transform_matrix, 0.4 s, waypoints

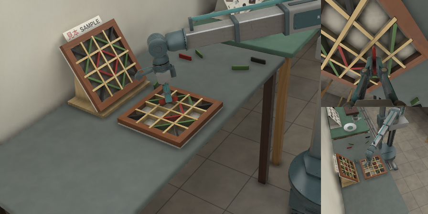R 567 -537 60, -7 7 -100, -71 -71 0, 7. Camera 1592 309 910, -63 -54 -56, -61 79 -9
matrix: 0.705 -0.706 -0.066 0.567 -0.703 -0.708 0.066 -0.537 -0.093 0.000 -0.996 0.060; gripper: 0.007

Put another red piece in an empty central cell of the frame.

matrix: 0.706 -0.706 -0.060 0.569 -0.704 -0.708 0.059 -0.540 -0.084 0.000 -0.996 0.050; gripper: 0.000
